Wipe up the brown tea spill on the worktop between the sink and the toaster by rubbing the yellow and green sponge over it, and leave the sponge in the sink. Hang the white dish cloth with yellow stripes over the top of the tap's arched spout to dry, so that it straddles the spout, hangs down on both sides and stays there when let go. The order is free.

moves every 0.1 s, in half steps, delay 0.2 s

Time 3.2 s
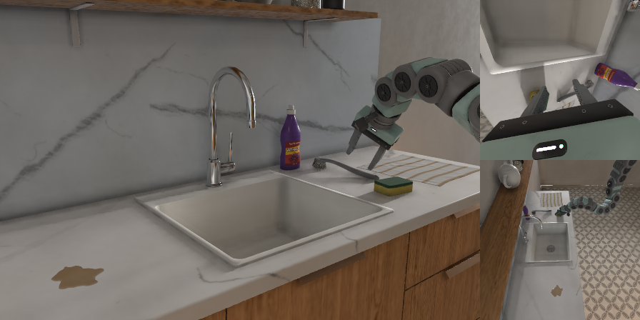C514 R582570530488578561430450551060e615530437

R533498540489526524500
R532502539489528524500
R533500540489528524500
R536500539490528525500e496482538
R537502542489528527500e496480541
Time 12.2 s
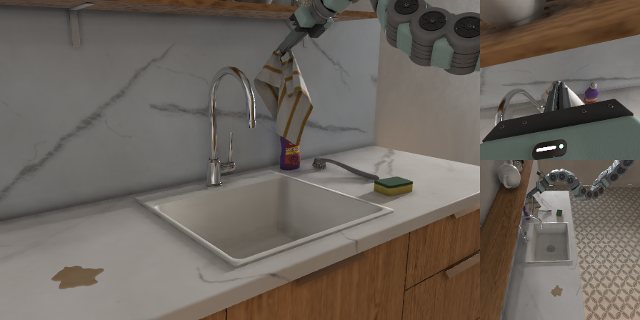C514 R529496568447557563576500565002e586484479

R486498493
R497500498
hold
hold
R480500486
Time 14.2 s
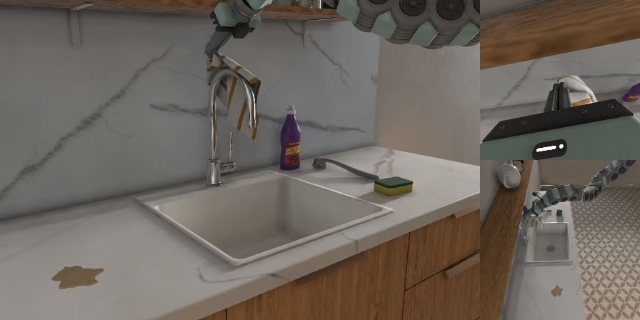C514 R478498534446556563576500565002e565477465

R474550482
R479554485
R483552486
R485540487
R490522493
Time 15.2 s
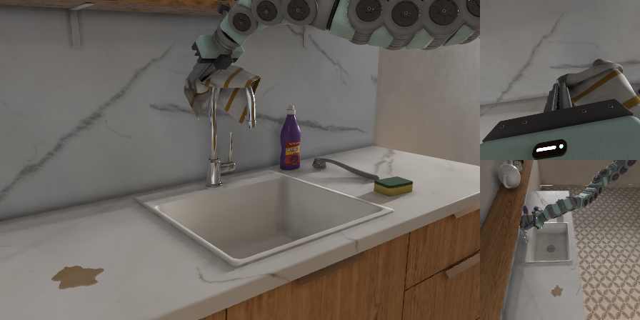C514 R469515527446556563576500565002e561484463

hold
hold
hold
hold
hold
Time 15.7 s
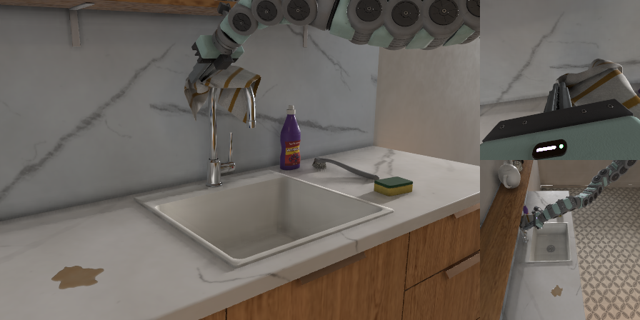C514 R469515527446556563576500565002e561484463

hold
hold
hold
hold
hold
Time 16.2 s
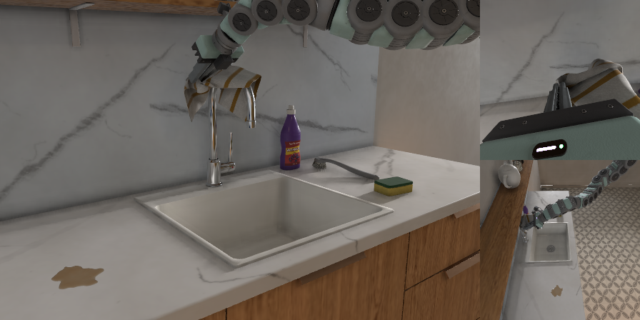C514 R469515527446556563576500565002e561484463

hold
hold
hold
hold
hold
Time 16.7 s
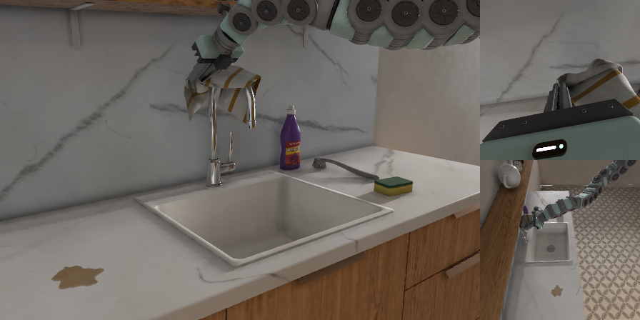C514 R469515527446556563576500565002e561484463

hold
hold
hold
hold
hold
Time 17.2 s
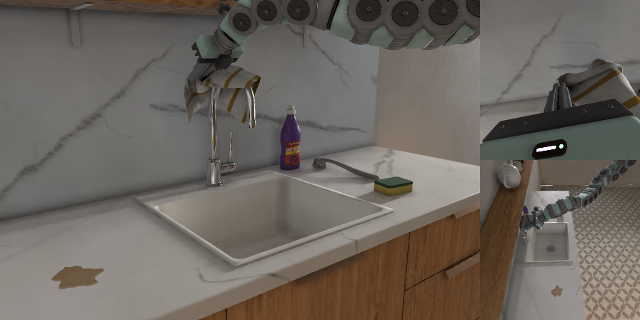C514 R469515527446556563576500565002e561484463

hold
hold
hold
hold
hold
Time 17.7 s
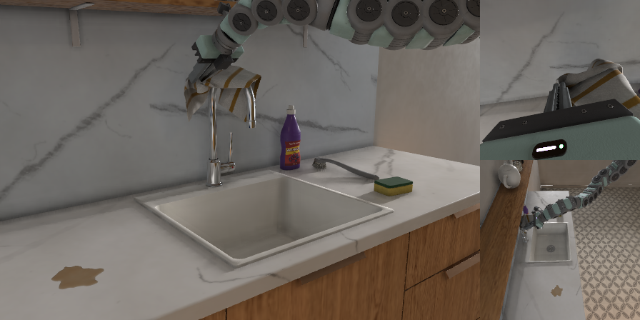C514 R469515527446556563576500565002e561484463

hold
hold
hold
hold
R500500500500500500536
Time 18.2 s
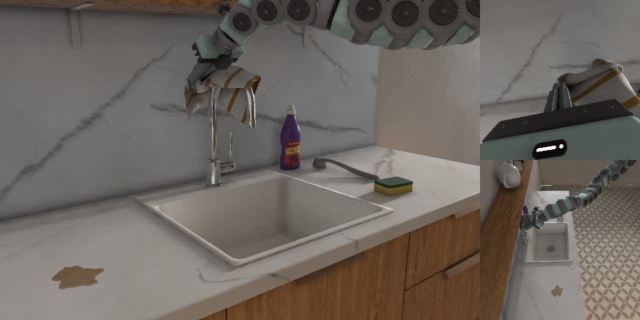C514 R469515527446556563576500565002e561484463

hold
hold
hold
hold
hold
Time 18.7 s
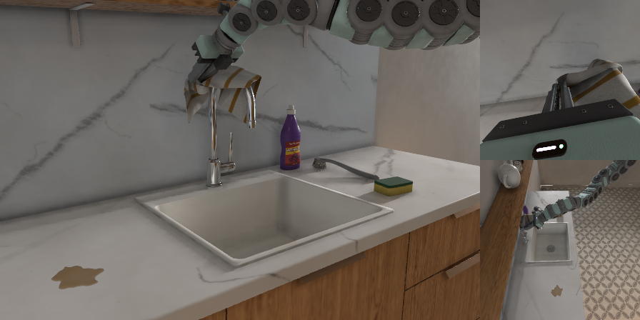C514 R469515527446556563576500565011e561484463

hold
hold
hold
hold
R514504473498500499500
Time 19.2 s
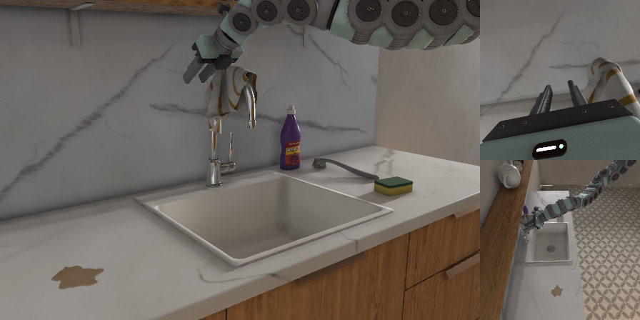C514 R469515527446556563576500565038e561484463

R528510444497500498500
R541520419495500497500
R548524412496500495500
R562532412495502494500
R575536423495506494500
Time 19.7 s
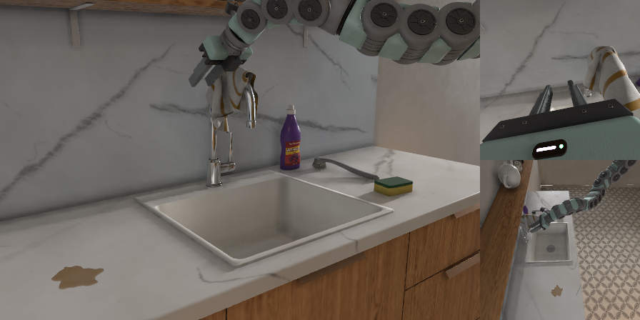C514 R475517514446559560575501566038e564489453

R584542444495508494500
R591550463494508491500
R598558492494510491500
R599562514494512491500e544524467
R596562529493514493500
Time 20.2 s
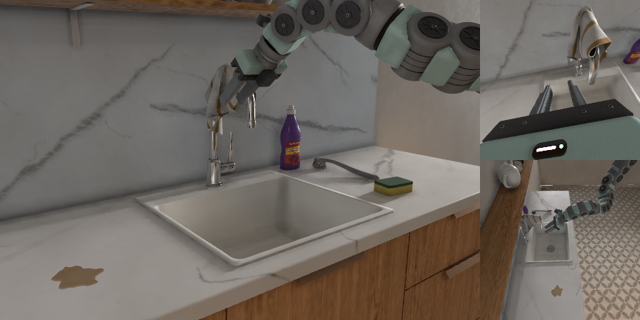C514 R497528498451565558577501563038e575498428

R592560536493512493500
R595558538495510494500
R595556538495510494540
R596554541495510494540
R594548543496508495540
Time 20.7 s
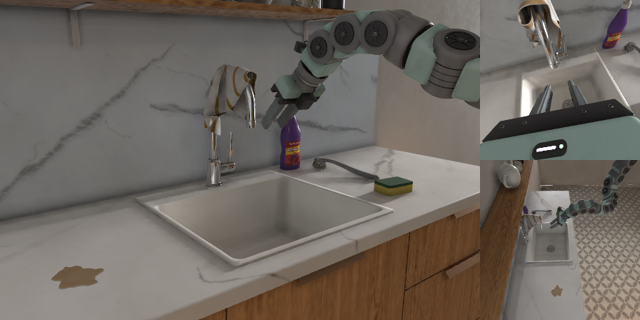C514 R522544506459571558583502556038e586505424

R597546542496508495540e533518508
R598544540496508495540e532516510
R600544541496506495540e535520516
R606544540496506495540e538524519
R599540539496504495538e536524522
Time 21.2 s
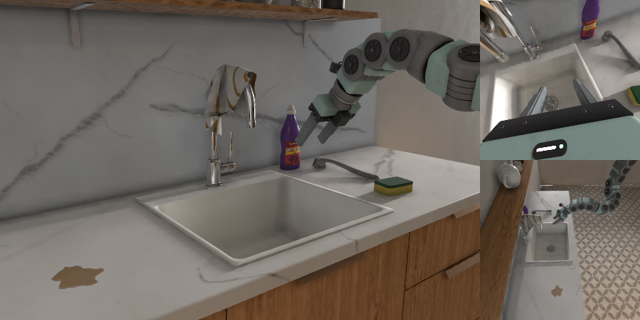C514 R547556517466575557586501551067e596510426

R598538538495504497500e535524526
R595536538495504497500e536526529
R596538536495504497500e537526530
R601538537495504497500
R602536538497504498500
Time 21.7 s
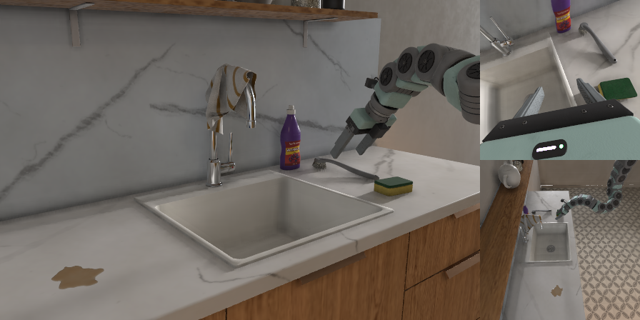C514 R573567528469578555588501548084e606517433

R599530539498504496500
R599530536496504495500
R593530534495504497500
R585530531e532518541
R564522524497502498500
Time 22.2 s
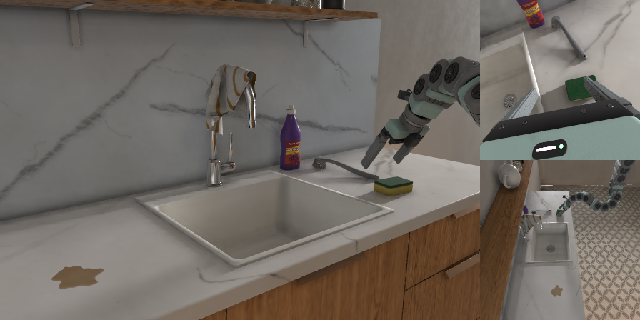C514 R600576538473580553589500545109e617525443

R539512517
R518504510
hold
hold
hold
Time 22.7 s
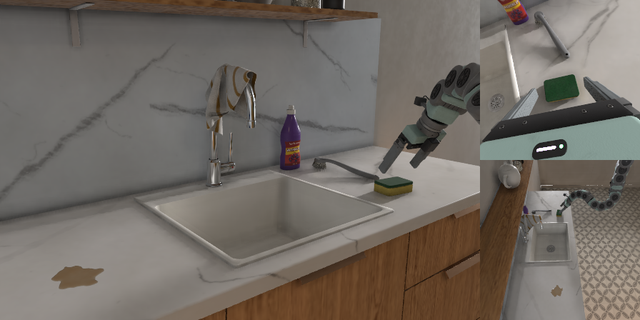C514 R612580542474582552590500544109e623528450

hold
R493522510500502500500
R486544520
R489550519500502500500
R493548510
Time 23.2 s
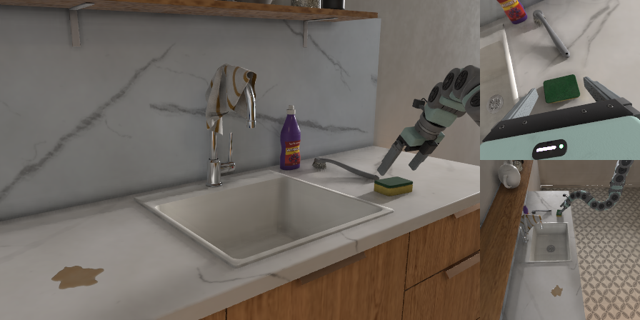C514 R611583544475582552590500543109e623529450

R497542505
R497540501
R499524497
hold
R500500500
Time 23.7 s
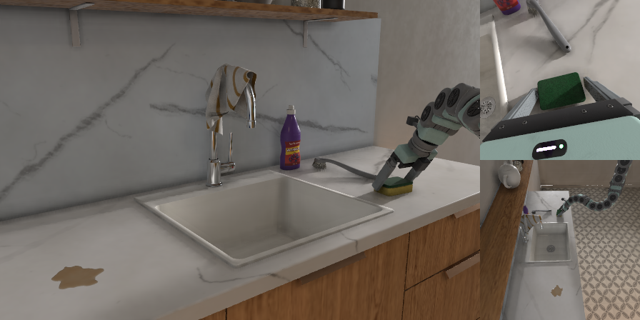C514 R609595546475582552590500543109e624533453

R499500502500500500465
R500500500
hold
hold
hold
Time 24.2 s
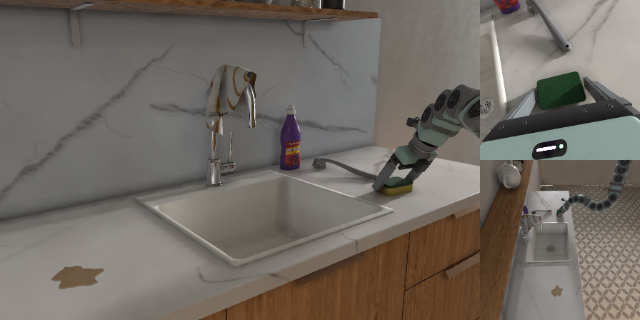C514 R609595546475582552590500543109e624534452

hold
hold
hold
R500502500
hold
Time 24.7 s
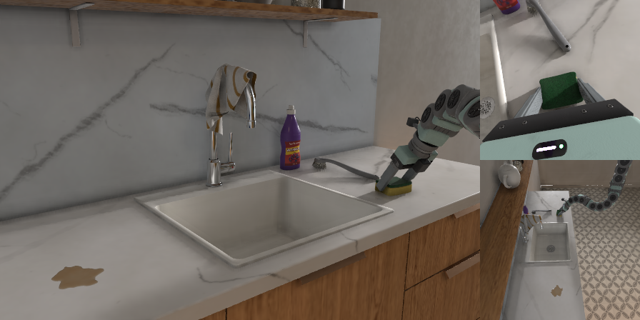C514 R609595546475582552590500543076e624534452

hold
hold
R496470495
R486440488500498500500
R463438470500492500500e475468476
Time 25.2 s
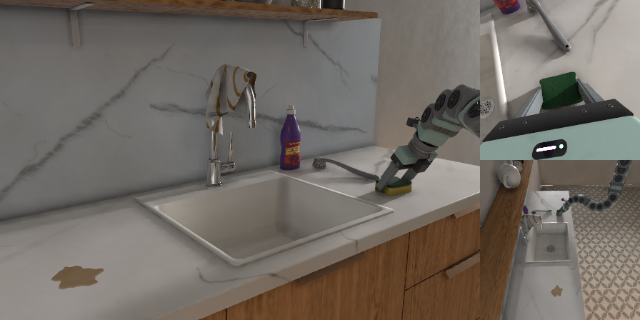C514 R609594546475582552590500543076e624534452

R441456445498486499500e473472458
R427476426500482500500e480480440
R420494419500480500500
R418502415500480500500
R419502416500482500500
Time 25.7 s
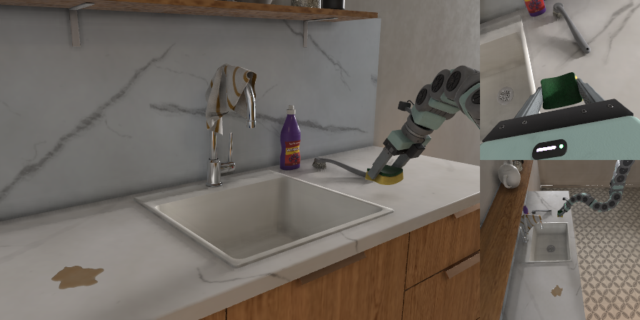C514 R596583533470582549585500552076e619527443

R421504420500482500500
R420506422499480502500e490488447
R421504420499480502500
R421502417500480500500
R419502416500480500500
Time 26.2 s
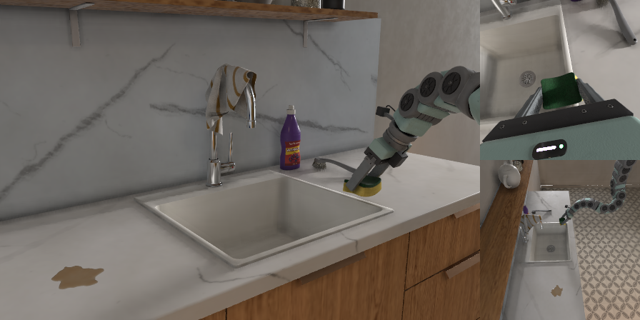C514 R575583511462582543575500567076e616525427

R419502416500480500500e499498458
R422502415499480502500e504506466
R423500418499480502500
R420500422499480502500
R418500422501482503500
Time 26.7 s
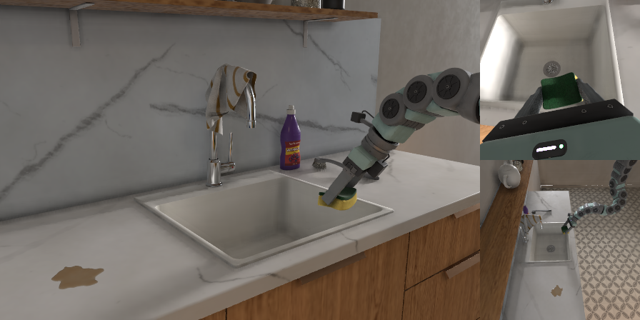C514 R554584489455582535562500579076e615523416

R427502429500484500500
R441502441499484502500
R462498464499490502500
R480500479499494502500
R490498490
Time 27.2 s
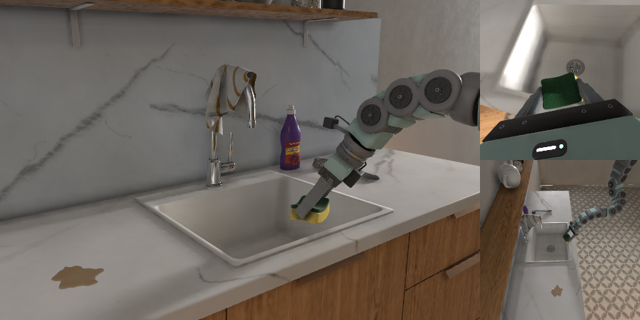C514 R536584471450582528549500587076e611522410

hold
hold
hold
B500501500
R498500499 B501505500
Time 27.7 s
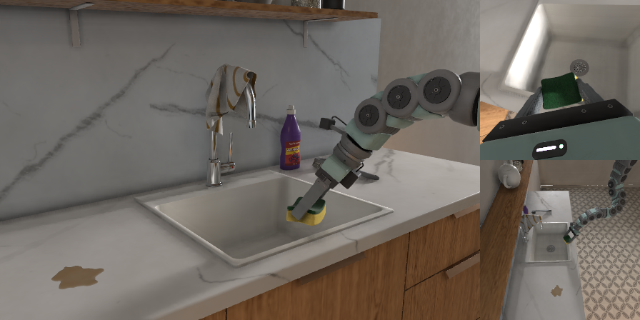C514 R534584469449582527548500588076e610522409

B502512500
B504522500
B505531500
B506539500
B507546499
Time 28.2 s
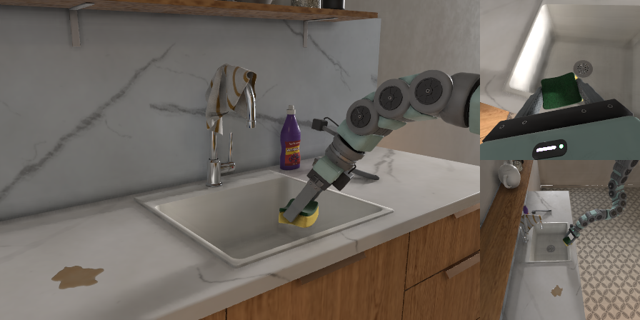C514 R528584466449582527548500588076e606522407

B509552499
B510557500
B510562500
B510565499
B511567499
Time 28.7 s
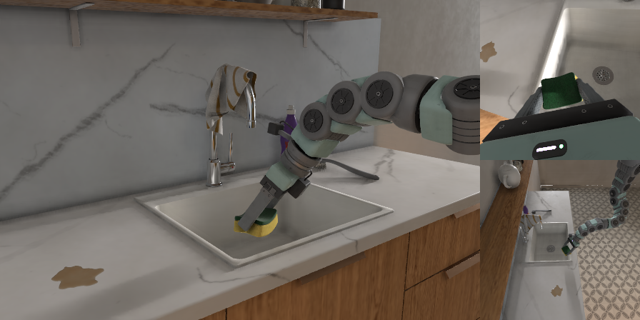C514 R503584453449582527548500588076e582522395

B511568500
B511567500
B510565499
B510562499
B510559500
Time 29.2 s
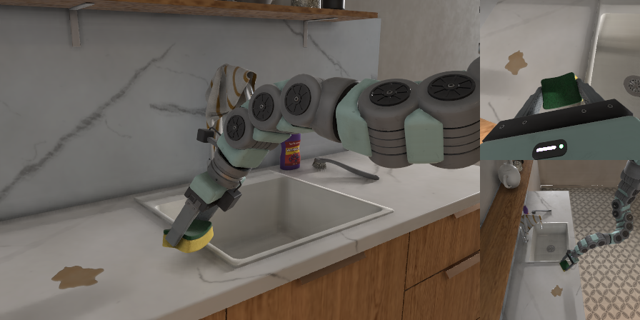C514 R469584436449582527548500588076e549522378

B509554500
B507547500
B506540499
B505532499
B504524500
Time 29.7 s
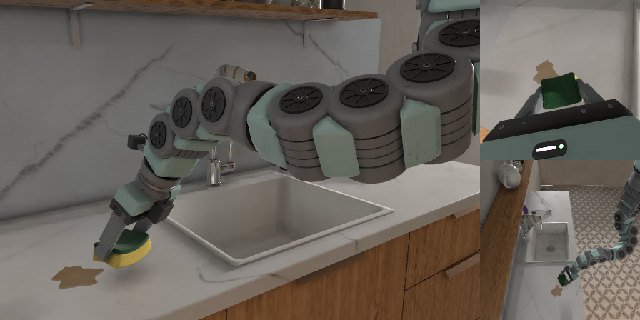C514 R442584423449582527548500588076e521522364

B503515500
R502500501 B501506500
hold
hold
hold
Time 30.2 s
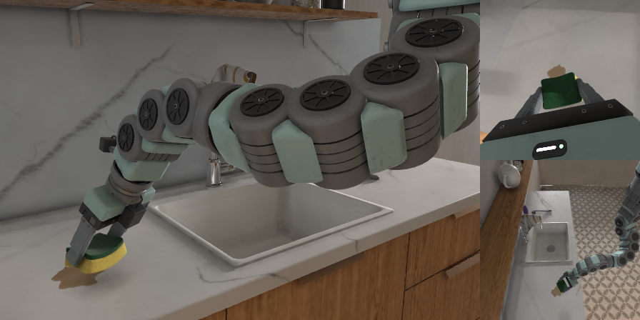C514 R434584419450582528548500588076e510522359

hold
R496518478
R491538460500498500500
R495546461
R496542481
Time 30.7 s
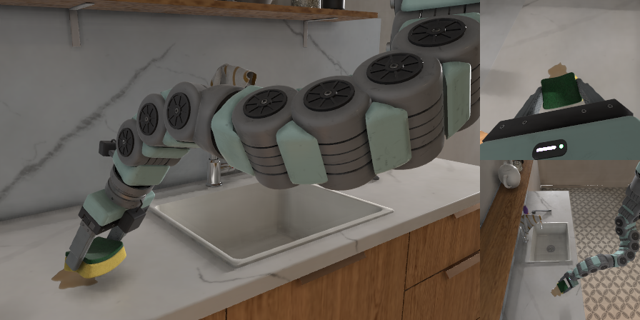C514 R434587416449582527548500588076e511522358

R482536498
R465524512
R444510529
R430502539
R421500545
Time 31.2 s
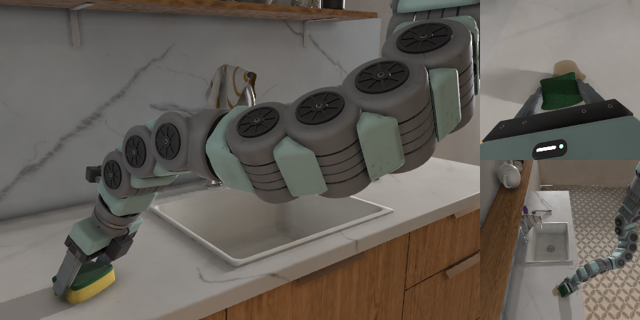C514 R428596414450582527548500588076e510526359

R426502544
R442502550
R462500552
R510502524
R554502488
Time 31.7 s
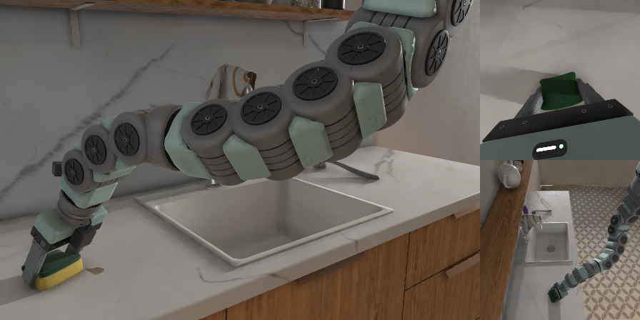C514 R410596426450582528548500588076e495527376

R579504462
R583504460
R580502460
R573502467e549492442
R551504496
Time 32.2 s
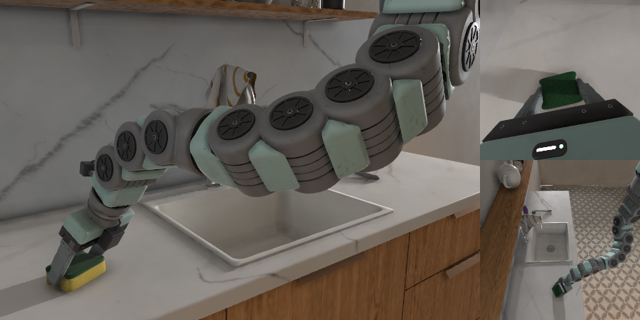C514 R425595421448581527547501588076e504528368

R516504526501500498500
R475504541
R443502541
R426500541
R426500544
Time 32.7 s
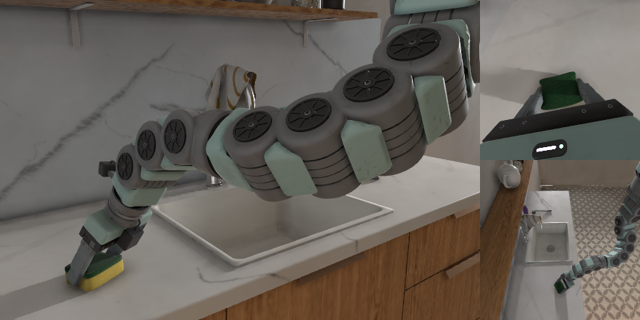C514 R429596424449582527547500588076e509528365

R430492542
R444482539
R484456538499504502500
R530440535499508502500
R563458546498512499500
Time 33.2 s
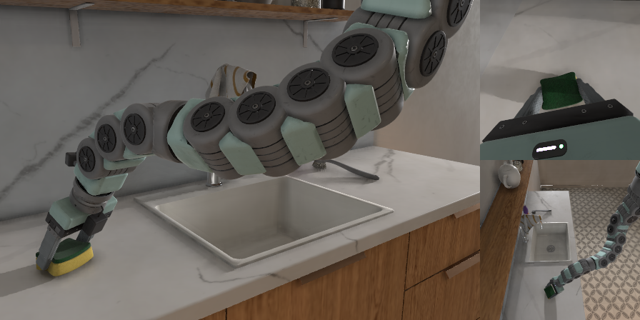C514 R412593435450582528548500588076e495527382

R581486565499516497500
R594502571499518497500e530508509
R595504570499518497500e531508511
R593502570498518499500e531510519
R592504567499518497500e528510519
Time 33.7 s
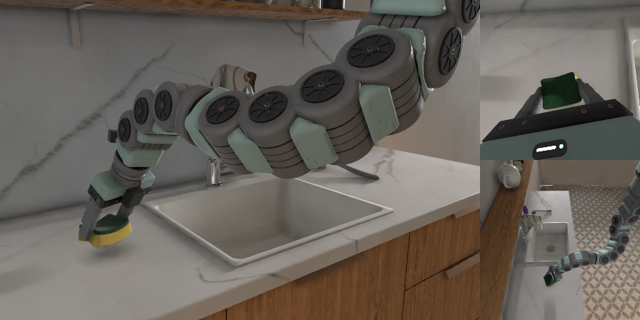C514 R431586450454582533558501581076e500525383

R590502566499518497500
R581500562499518497500
R561500549501512498500
R540500530501508498500
R520500514
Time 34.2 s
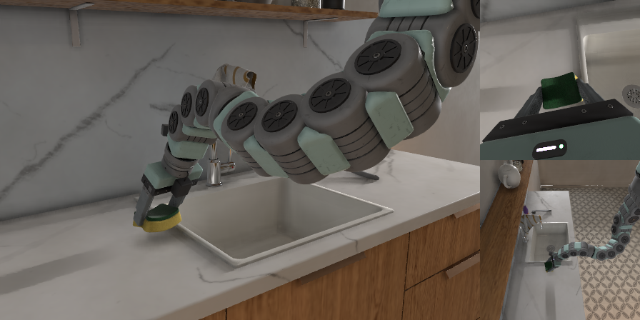C514 R454586467460583538570501571076e507528388

R507500505
hold
hold
R525500517500506500500
R551500535498510499500
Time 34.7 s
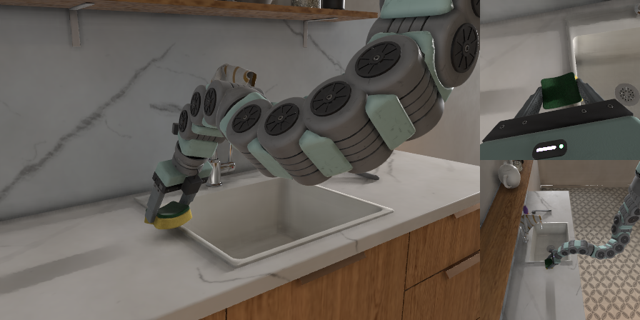C514 R457586470461583540572500570076e509528390

R573502552498514499500
R584502562498516499500
R594506569499518497500
R591514569499518497500e527510545
R581538562498516499500e526516544
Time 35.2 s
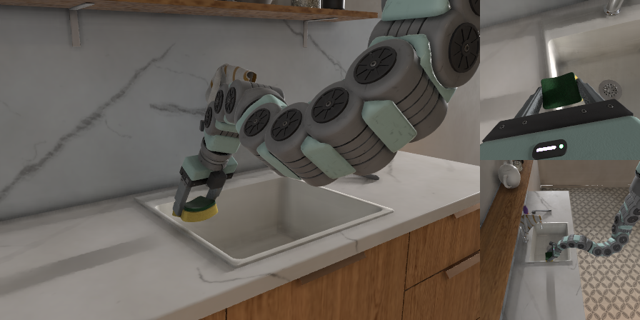C514 R474586482466584543579501561076e514530396

R565562554498512499500
R540586537500508500500
R516598526501506498500
R502608516
R494608515502500501500
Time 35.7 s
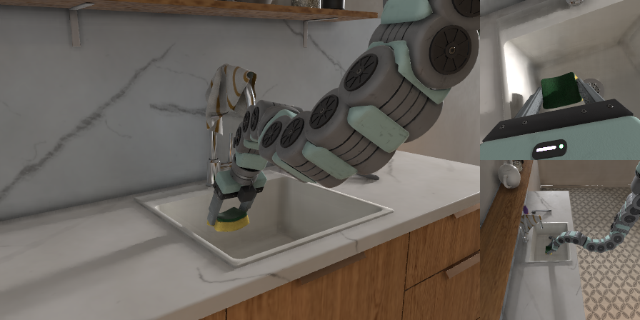C514 R490602496472585545586500552076e521536408

R493604514
R494594513
R493572507
R498552503
R497542498
